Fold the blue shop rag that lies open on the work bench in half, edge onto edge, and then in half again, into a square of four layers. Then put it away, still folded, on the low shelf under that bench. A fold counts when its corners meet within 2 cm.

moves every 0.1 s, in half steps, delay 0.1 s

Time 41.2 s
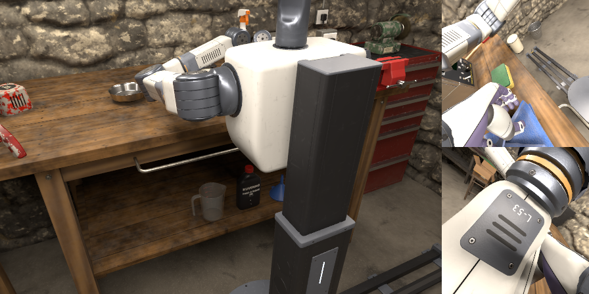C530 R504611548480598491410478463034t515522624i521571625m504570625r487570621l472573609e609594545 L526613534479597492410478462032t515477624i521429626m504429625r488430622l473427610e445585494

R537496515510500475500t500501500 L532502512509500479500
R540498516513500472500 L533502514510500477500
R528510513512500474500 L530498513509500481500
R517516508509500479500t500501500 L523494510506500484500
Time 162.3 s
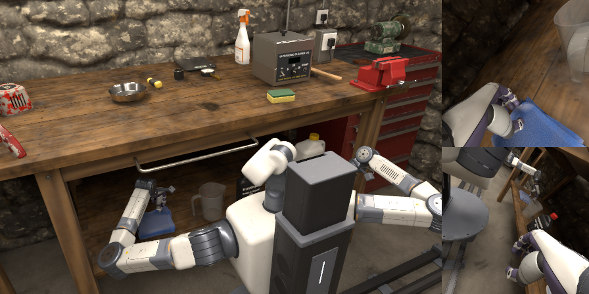C530 R612717514501600501400501508031t515524625i521570626m504569625r487570621l472572609e667675441 L425749538499600498487498401027t515473624i521431625m504431625r487432622l472430609e408719437

L505496509496536501500m500501499r500505500l500505500
L505500509496536501500t500494498i500504499m500501499l500504500
L505500509497536503500t499500500i500503500m500502500r500500499l499500500
L505502509497538503500t500496499i500502500m500501500r500498500l500498500
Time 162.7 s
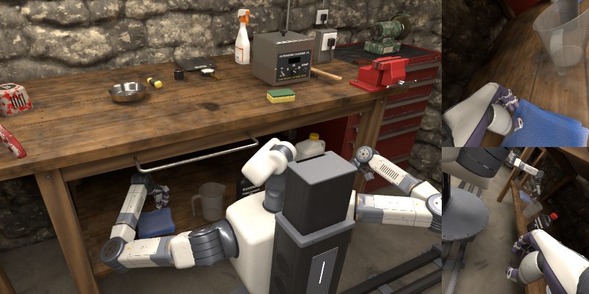C530 R612717514501600501400501508031t515524625i521570626m504569625r487570621l472572609e667675441 L426748540498600495461495408018t515468624i521435625m504435625r487439622l473437609e409718442

L505502511497536503500t501492498i500503499m500503500
L505502511497536503500t500502500i500500501m500501500r500499500
L507502511495536503500i500499500
L507504511495536503500
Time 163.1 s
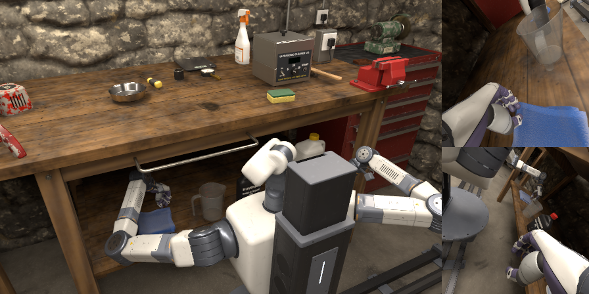C530 R612717514501600501400501508031t515524625i521570626m504569625r487570621l472572609e667675441 L427748542494600494438492422010t516463623i521439625m504437625r487437622l473435609e411718449

L507504511497538503500t500503501
L505504509497536503500
L505502509499532502500
L504504507499526502500
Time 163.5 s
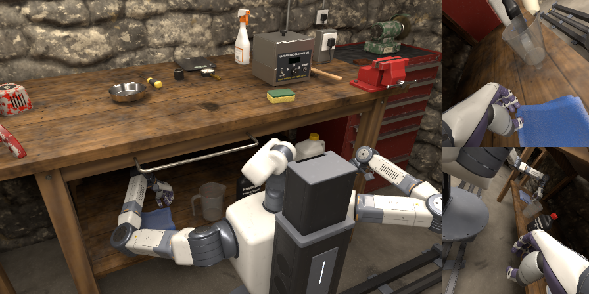C530 R612717514501600501400501508031t515524625i521570626m504569625r487570621l472572609e667675441 L428749544490599493420488441017t515469624i521437625m504437625r487437621l473435609e414716457

L503502505499520502500
L503502505499514502500
L501500502499508502500
hold
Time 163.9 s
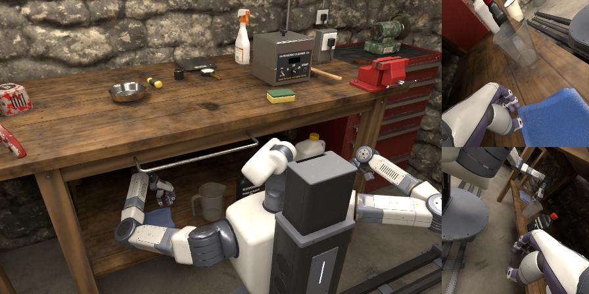C530 R612717514501600501400501508031t515524625i521570626m504569625r487570621l472572609e667675441 L429750545488599494412486455017t515469624i521437625m504437625r487437621l473435609e416715462

hold
hold
L501502504503508497500t500512500i500488500m500488500r500490500l500488500
L500502506507516494500
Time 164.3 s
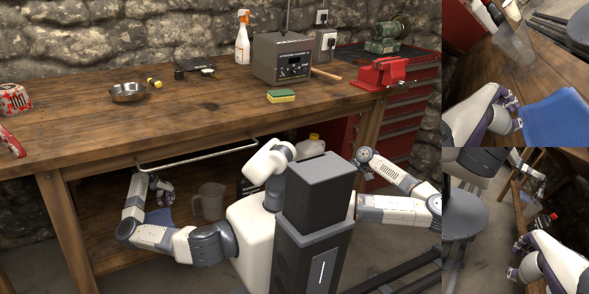C530 R612717514501600501400501508031t515524625i521570626m504569625r487570621l472572609e667675441 L429750545487599494411486456018t515470624i521437625m504437625r487436621l473435609e416714462

L498504509508524492500r500490500
L499504511510528491500
L499506513510530489500l500499500
L497506513509530487500
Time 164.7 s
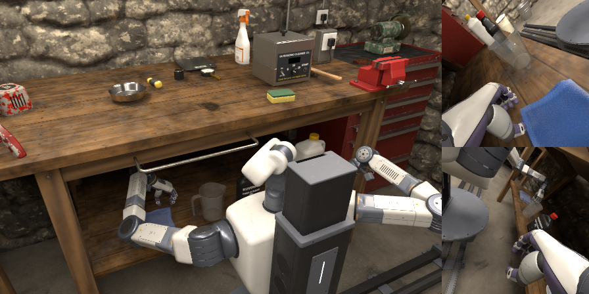C530 R612717514501600501400501508031t515524625i521570626m504569625r487570621l472572609e667675441 L429750548493600502404494472041t515481624i521425625m504425625r487425622l473423609e418715464

L497506511509530487500
L499506511509530487500
L497508511508528490500
L499510511506522490500
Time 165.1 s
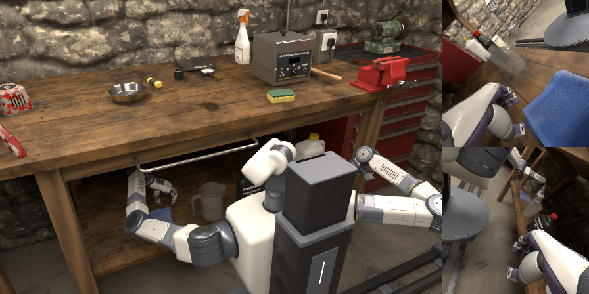C530 R612717514501600501400501508031t515524625i521570626m504569625r487570621l472572609e667675441 L429752550504600509400504494041t515481624i521425625m504425625r487425622l473423609e421714470

L500518506502514493500
L499524504501510496500
L497534503501504496500
L498540501500502494500t500497500i500503500m500503500r500503500l500503500
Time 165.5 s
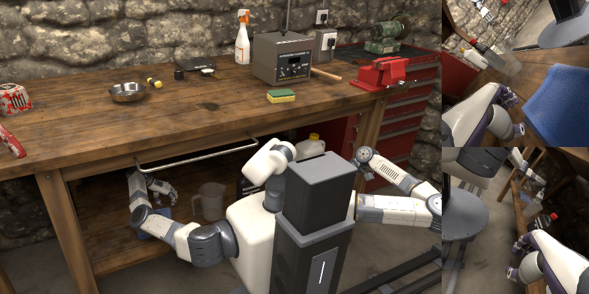C530 R612717514501600501400501508031t515524625i521570626m504569625r487570621l472572609e667675441 L429756552510599510401509504041t515482624i521425625m504425625r487425622l473423609e425712476

L495532497499500490500t500494499i500501500m500501500
L494516493499500490500t500495500i500503500m500504500r500504500l500504500
L492504492500500492500t500496500i500504500m500504500r500504500l500504500
L492502492m500504500l500504500
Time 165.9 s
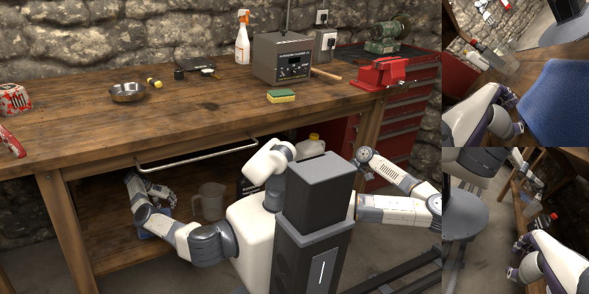C530 R612717514501600501400501508031t515524625i521570626m504569625r487570621l472572609e667675441 L428761551516598510401516504033t515477624i521428625m504428625r487428622l472426609e428712478

L497504497498500509500t500498500i500504500m500503500
L501504498496498524500t501495499i500502500m500501500r500504500l500504500
L505500497494492533500t501487497i500505499m500503499r500504500l500504500e471512462
L508496498496486532500t502482495i500508498m500505499r500504500
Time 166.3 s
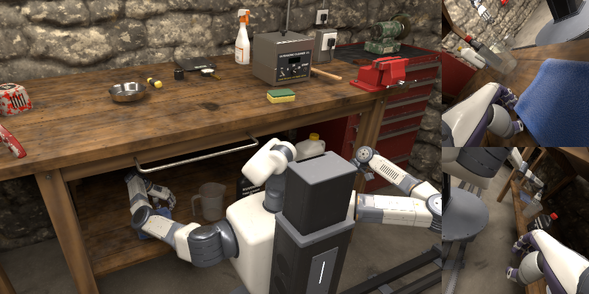C530 R612717514501600501400501509031t515524625i521570626m504569625r487570621l472572609e667675441 L427762550507599508400507503025t515472624i521432625m504432625r487433622l472431609e427714476

L508496498495484526500t501487496r500503500l500502500
L506496498495486520500t500495499i500503500r500503500l500503500
L504498499494486518500t499503502i500500501r500503500l500503500
L504498499494486516500t499506503i500498501m500500501l500503500
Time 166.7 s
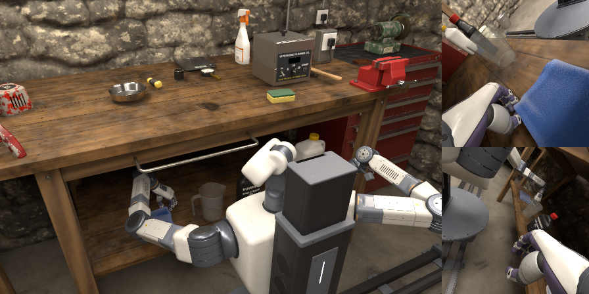C530 R612717514501600501400501509031t515524625i521570626m504569625r487570621l472572609e667675441 L428761549488599504401488493006t516459620i521438624m504437624r487437622l472435609e422715471

L502498499494478510500t500506502r500503500l500502500
L499498498493470506500m500501501l500502500
L501500496495464503500t500503501r500502500l500502500
L501500496496464501500t500503501i500499501
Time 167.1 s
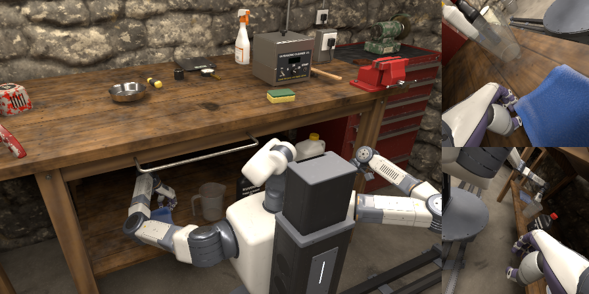C530 R612717514501600501400501508031t515524625i521570626m504569625r487570621l472572609e667675441 L428761549480598497405480476013t516465623i521437624m504437625r487440622l472438609e421715469

L500500494498466499500
L499500496501470496500r500501500
L499502496505480488500l500501500
L497504497508492483500
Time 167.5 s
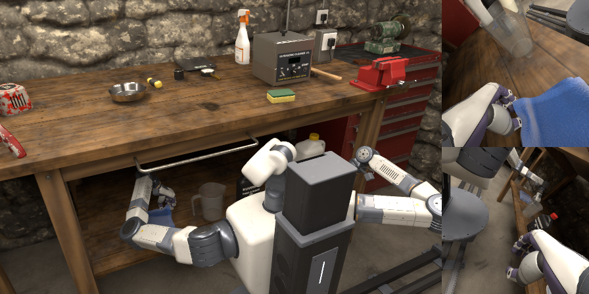C530 R612717514501600501400501508031t515524625i521570626m504569625r487570621l472572609e667675441 L428760548483598492413482455016t515467624i521436625m504437625r487441622l472439609e419717465

L496502499507498488500
Lt500501501
L500500500
hold
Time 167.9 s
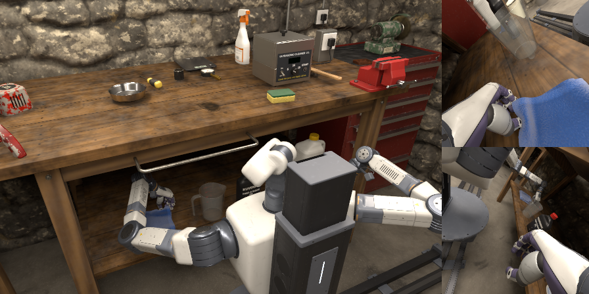C530 R612717514501600501400501509031t515524625i521570626m504569625r487570621l472572609e667675441 L428761548491599495413489453016t515468624i521436625m504437625r487441621l472440609e418719462

Li500501500r500501500l500501500
Lm500501500
L502502501497500505500
L505502503494498508500t500498500i500502500r500501500
L507502504494496508500t500492498i500505499m500503500
L507502502496494507500t501484495i500508498m500505499r500501500l500501500e499492504
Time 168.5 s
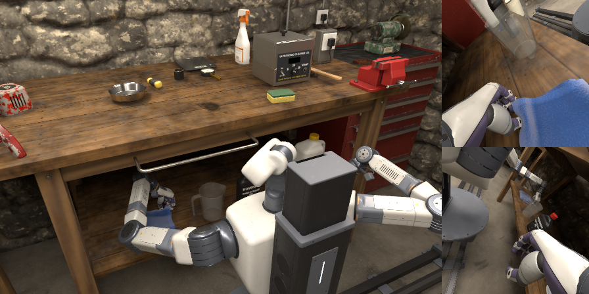C530 R612717514501600501400501509031t515524625i521570626m504569625r487570621l472572609e667675441 L428761548488599493413486452015t515468625i521437625m504438625r487442621l472441609e418719463

L507502502496492507500t502480493i499510497m500506498r500501500l500502500
L505500503496490507500m500505498r500502500
L507500504494488508500
L505500505492488510500i500508497r500502500l500501500
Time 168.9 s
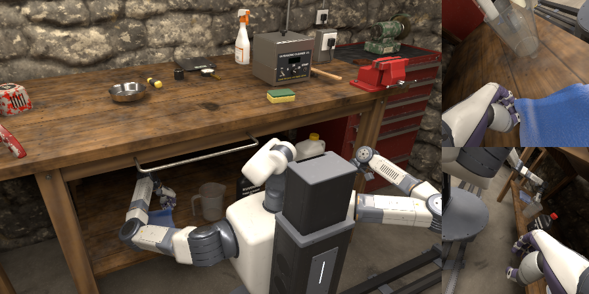C530 R612717514501600501400501508031t515524625i521570626m504569625r487570621l472572609e667675441 L429761548483598489417480448000t515457622i521442624m504444623r487444622l472442609e418717464

L505500503491494515500t502489495m500501500l500502500
L505500503488498518500t502488495i500509497m500501500
L505500503485500523500
L503498503485500521500r500501500
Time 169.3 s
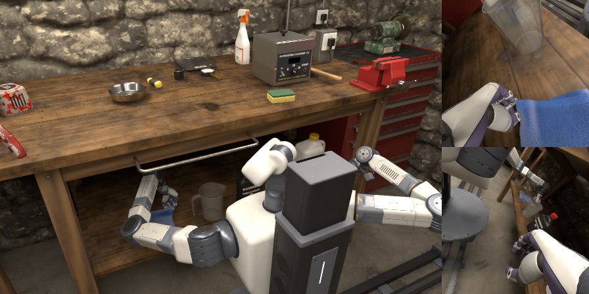C530 R612717514501600501400501508031t515524625i521570626m504569625r487570621l472572609e667675441 L430761549474595481422468446000t516456622i521442624m504446623r487446622l472444609e420716467

L500496500495500505500t501489496
L498492499506500490500t501490496
L497494497510500489500t501491497i499508498
L500498500505500495500t501492497
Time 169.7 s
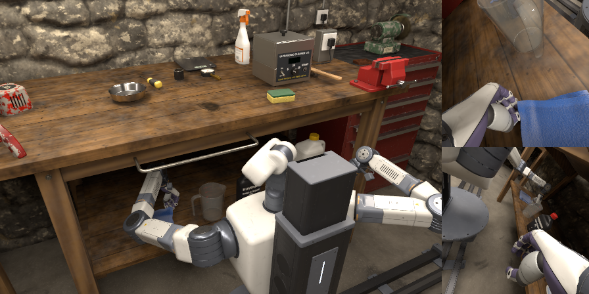C530 R612717514501600501400501508031t515524625i521570626m504569625r487570621l472572609e667675441 L430760549469593478424462447000t516456622i521441625m504446623r487446622l472444609e421714469

Lt501493497i500507498r500501500l500501500
Lt501494498i500507498m500500501
Lt501495498i500506498
Lt501496499m500499501
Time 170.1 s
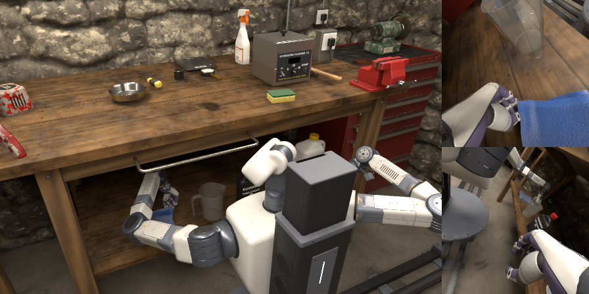C530 R612717514501600501400501509031t515524625i521570626m504569625r487570621l472572609e667675441 L430760549472594480423465446000t515457622i521442625m504446624r487447621l472445609e420715468

L499498504501500498500t500498499i500504498m500498500r500499500l500499500
L498494509505500495500t500504501i500500499m500495501r500494500l500495500
L496492516506496492500t500510502i500497500m500493501r500492500l500494500
L493492520508490490500t500511502i500496501m500494501r500491500l501493500
L492490525510482489500l500494500
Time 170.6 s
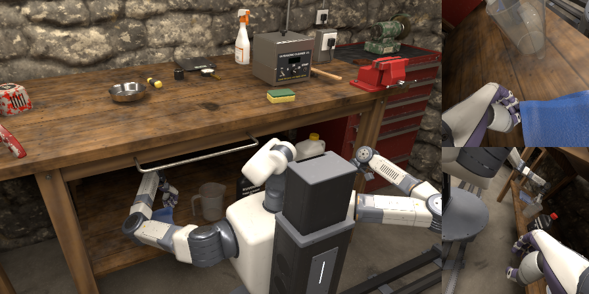C530 R612717514501600501400501508031t515524625i521570626m504569625r487570621l472572609e667675441 L430759550475595482423469445004t515461623i521441624m504442625r487443621l472441609e420715468

L492486525511478487500m500498500l500496500
L490478523513474486500
L488470518515470486500
L488458509515466488500
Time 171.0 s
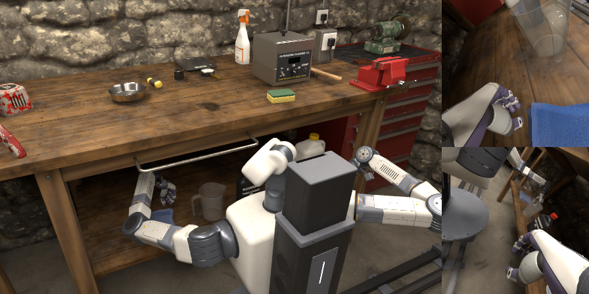C530 R612717514501600501400501509031t515524625i521570626m504569625r487570621l472572609e667675441 L428756556486598486430481432016t515469624i521438625m504438625r487437621l472436609e420715468

L487452497515466488500
L488462495512476493500e477498467
L495484495505490497500e487496481
L500498500
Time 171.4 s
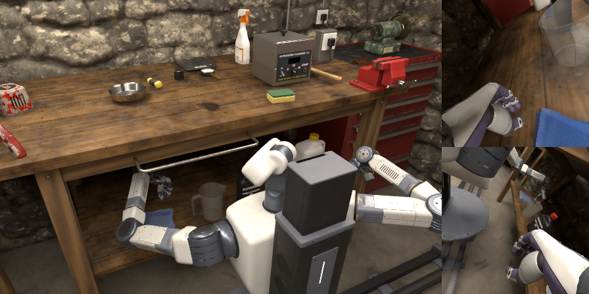C530 R612717514501600501400501508031t515524625i521570626m504569625r487570621l472572609e667675441 L426747557496600495446494416016t515469624i521438625m504437625r487437621l472435609e416715461

hold
Lt500502500i500498500m500498500r500498500l500498500
L503502495502494499500
L506504490504486499500
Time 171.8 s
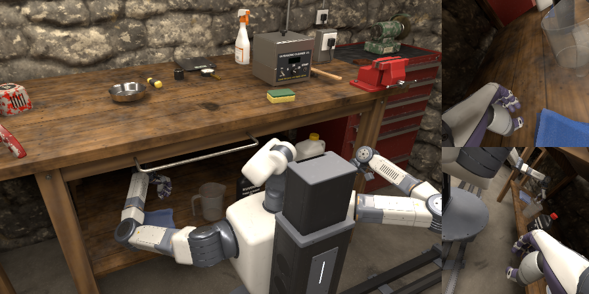C530 R612717514501600501400501509031t515524625i521570626m504569625r487570621l472572609e667675441 L426747557497600495446494416017t515469624i521438625m504437625r487437621l472435609e416715461

L507508486505476497500
L510508483505468497500
L511510480507464496500
L513510478510464497500
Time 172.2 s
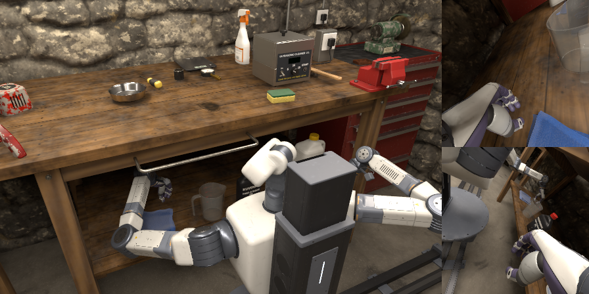C530 R612717514501600501400501508031t515524625i521570626m504569625r487570621l472572609e667675441 L428748554499600498460498408020t515470624i521436625m504436625r487435621l472434609e413718455

L513510478510464497500
L513508480508464498500
L512508482508466498500
L512508482508472498500
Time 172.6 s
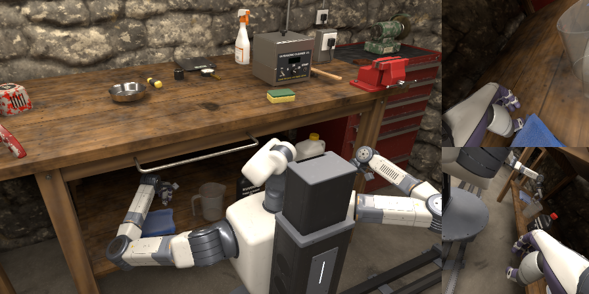C530 R612717514501600501400501508031t515524625i521570626m504569625r487570621l472572609e667675441 L430750550500600505485505401020t515470624i521436625m504436625r487435621l472433609e411722445

L509506485506478498500
L506504490504484499500
L503514495502490499500
L501532498
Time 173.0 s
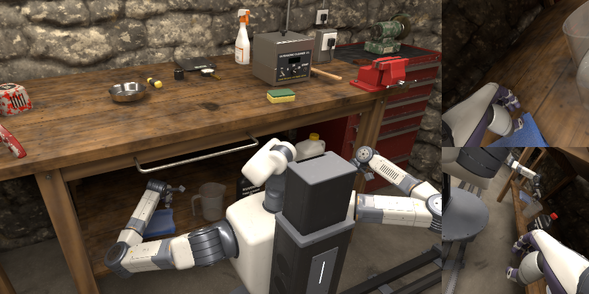C530 R612717514501600501400501509031t515524625i521570626m504569625r487570621l472572609e667675441 L432751547500600509503509400020t515470624i521436625m504436625r487435621l472433609e411724441

L502536499
L500528500t500497500i500503500m500502500r500502500l500503500
L500514500t500496499i499502499m500501500r500506500l500506500
L501506498t500498500i500502500r500504500l500503500
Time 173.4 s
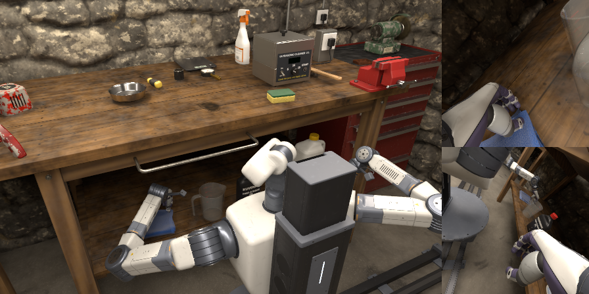C530 R612717514501600501400501509031t515524625i521570626m504569625r487570621l472572609e667675441 L432757547500600510504510401019t515470624i521437626m504436625r487435621l472434609e412727439

L501502496t500498500i500502500m500502500r500505500l501504500
L501500496t501494498i500503499r500503500
Lt500497500i500503500m500505500r500501500l500501500
L499500498t500495498i500503499m500501499r500502500l500502500
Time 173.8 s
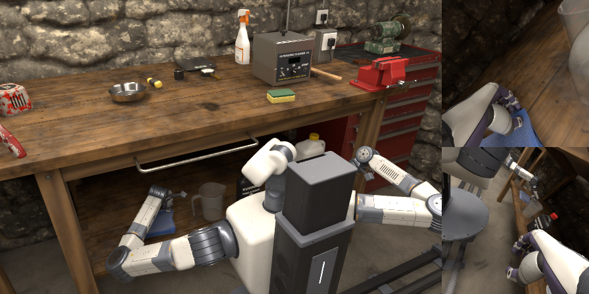C530 R612717514501600501400501509031t515524625i521570626m504569625r487570621l472572609e667675441 L432758546500600510504510401012t515466624i521440625m504438625r487441622l473439609e412727439

Lt501489497i500506499m500502499r500502500
Lt502483494i499509497m500504498r500503500l500503500
hold
Li499506498r500502500l500502500
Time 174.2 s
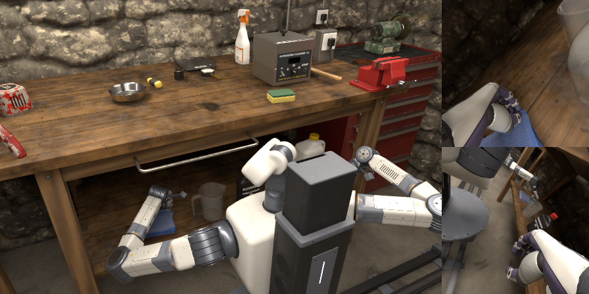C530 R612717514501600501400501509031t515524625i521570626m504569625r487570621l472572609e667675441 L432758546500600510504510401000t516456621i521445624m504441624r487444622l473442609e412727438

Lt501492497m500502500
Li500507498r500502500l500502500
Li500508497
Lt502492497m500502500r500502500l500502500
L500494500i500509497
L500488500501500502500
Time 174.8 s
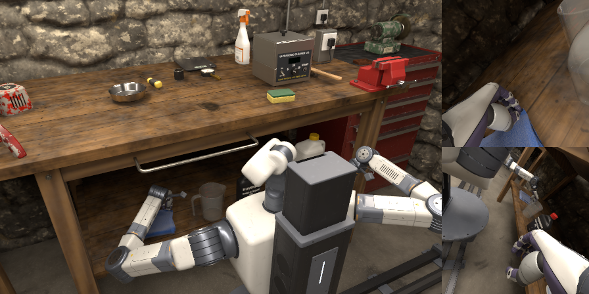C530 R612717514501600501400501508031t515524625i521570626m504569625r487570621l472572609e667675441 L432758546500600510504510401000t515453621i521445624m504445624r487447622l472445609e412727438

L497486503t502491496i499509497m500502499r500501500l500501500
L491486506
L488490509r500501500
L488494509
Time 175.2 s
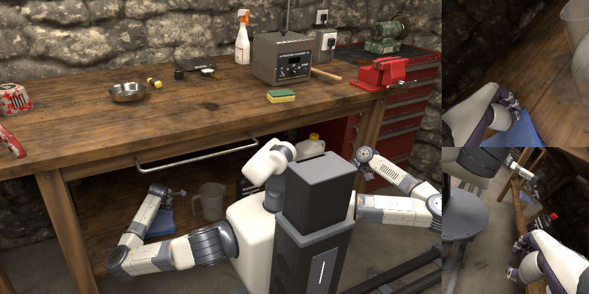C530 R612717514501600501400501508031t515524625i521570626m504569625r487570621l472572609e667675441 L432756547499600510504510401000t515453621i521445625m504446623r487448622l472446609e412726439

L489500507t500509504i500500501m500498502r500501500l500501500
L495500503t500505504i500503501m500502502r500505500l500505500
Li500504500r500501500l500501500
Li500503499m501500500
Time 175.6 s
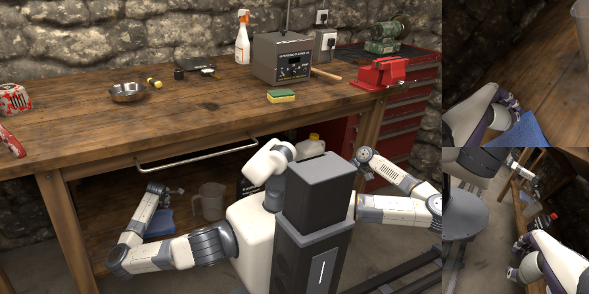C530 R612717514501600501400501508031t515524625i521570626m504569625r487570621l472572609e667675441 L430755548499600510504510401000t515458624i521445626m504446625r487450622l472448609e412726440

L498498499500498500500t500500499i500501499m500498499r500497500l500497500
L495494495500492500500t500505499i500495500m500494500r500492500l499494500
L492492492498486501500t500511500i500489501m500490501r500490500l500488500
L491496490498486499500t500513500i500488500m500489500r500487500
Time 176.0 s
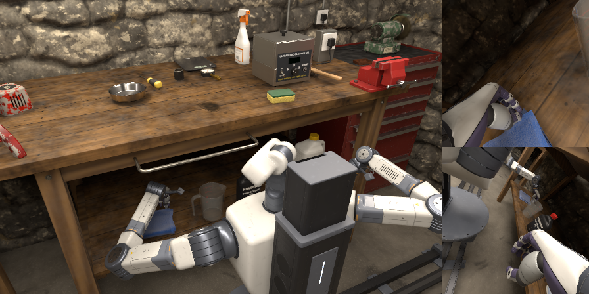C530 R612717514501600501400501508031t515524625i521570626m504569625r487570621l472572609e667675441 L429754548499600510507510401000t515460624i521446625m504445625r487448622l472446609e411725440

L492500492498488499500l500492500
L495504495r500494500l501494500
L498506499
L500508500
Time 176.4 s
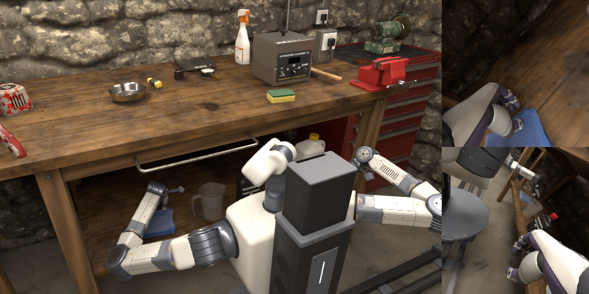C530 R612717514501600501400501508031t515524625i521570626m504569625r487570621l472572609e667675441 L428754546499600508515508401022t515472624i521435625m504434625r487435622l472434609e411725439

L500510500l500499500
L500512500
L500514500
L500514500
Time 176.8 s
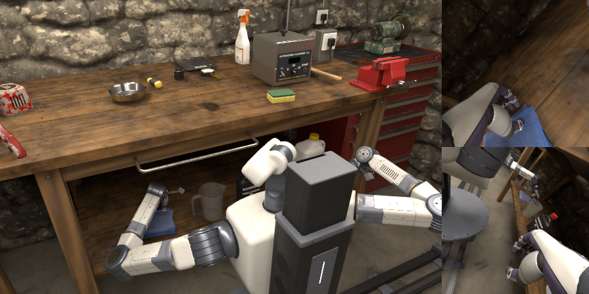C530 R612717514501600501400501509031t515524625i521570626m504569625r487570621l472572609e667675441 L428756546499600508515508401023t515472624i521434625m504434625r487434622l473432609e412726439

L500510500t500499500i500501500r500505500l500505500
L499504498t501493499i500504499m500501500
L501502496t500496500i500505500m500504500r500505500l500505500
L501500496
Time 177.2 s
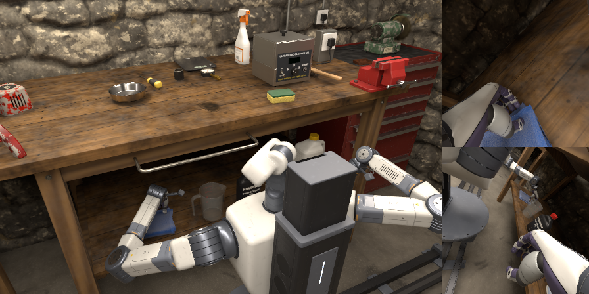C530 R612717514501600501400501509031t515524625i521570626m504569625r487570621l472572609e667675441 L427758546499600508515508401021t515471624i521436625m504434625r487438622l473435609e412727438

Lt500498501i500503501m500504501
Lt500499500i500501500m500499500r500503500l500503500
Lt501490497i500506498m500502499r500504500l500504500
Lt502482494i500510496m500505498r500505500l500505500
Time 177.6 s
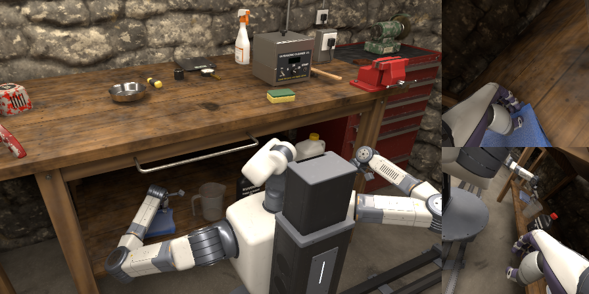C530 R612717514501600501400501509031t515524625i521570626m504569625r487570621l472572609e667675441 L428758545499600508515508401013t515467624i521440626m504438625r487440622l473438609e412727438

Lt502482494i500510497m500506499
Lm500504499
Lm500502499l500501500
Lt501494498i499507498m500502500r500501500l500502500
